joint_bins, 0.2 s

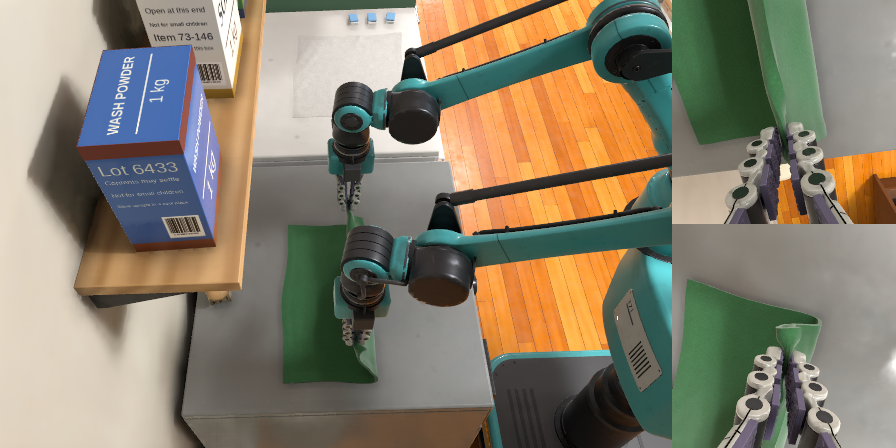R joints 7 41 119 0 87 -99, 660 -256 120, 4 0 -100, -100 -3 -4, 4. L joints -13 42 118 -1 86 -75, 657 38 119, 7 0 -100, -100 -3 -7, 7. Torso joints 172. Camera 675 472 1048, 1 -59 -81, -100 2 -3

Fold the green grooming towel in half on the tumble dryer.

127 144 124 128 128 129 0 130 143 124 128 128 126 18 128
